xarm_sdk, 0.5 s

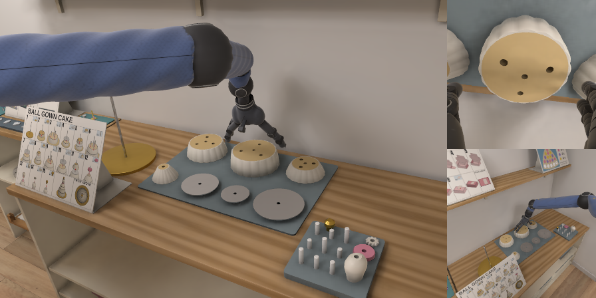R 1041 -380 110, 37 7 -92, -12 99 3, 152, tips 0 -101 172, 15 100 173, -15 99 173. Base. Camera -64 -999 788, 72 49 -49, 52 -85 -10
arm.set_servo_cartesian([1041.1, -379.6, 110.1, 178.3, 22.4, -173.5])
arm.set_gripper_position(850)
arm.move_thumb(0.0, -100.8, 171.8)
arm.move_index(15.2, 99.8, 173.0)
arm.move_middle(-15.2, 99.0, 172.9)
base.move(0.0, 0.0, 0.0)

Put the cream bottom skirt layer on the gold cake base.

arm.set_servo_cartesian([1038.5, -373.9, 85.3, 178.3, 22.5, -173.5])
arm.move_thumb(0.0, -101.0, 171.6)
arm.move_index(15.2, 99.7, 173.1)
arm.move_middle(-15.2, 99.4, 172.7)
